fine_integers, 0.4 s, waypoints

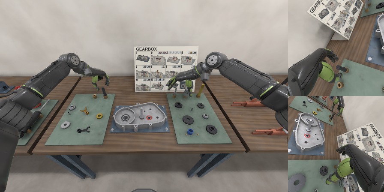R 585 -196 123, 0 0 -100, 50 87 0, 96, tips 15 -12 123, 21 106 124, 4 106 125, -13 107 122, -28 104 102. L 657 251 101, -1 0 -100, -77 63 0, 46, tips 15 -17 124, 24 -77 125, 6 -77 125, -10 -40 66, -22 -39 59. Base. Head 0 43. Camera 107 0 535, 73 0 -68, 0 -100 0
58493,-19558,12269,-8040,-30352,32,9600,1497,-1199,12308,2110,10567,12423,396,10620,12530,-1253,10670,12162,-2811,10438,10221,65745,25145,10096,13394,-28340,-33,4569,1459,-1650,12410,2417,-7703,12493,603,-7736,12543,-983,-3992,6570,-2157,-3890,5927,0,0,0,-7,7512

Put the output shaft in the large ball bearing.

58475,-19559,12261,-8038,-30355,33,9600,1493,-1192,12310,2112,10562,12425,393,10616,12531,-1256,10666,12164,-2813,10435,10223,65865,25201,7992,13446,-28365,-35,4591,1470,-1627,12411,2413,-7639,12492,598,-7678,12537,-988,-4025,6532,-2142,-3888,5927,-22,-17,-1,12,7510
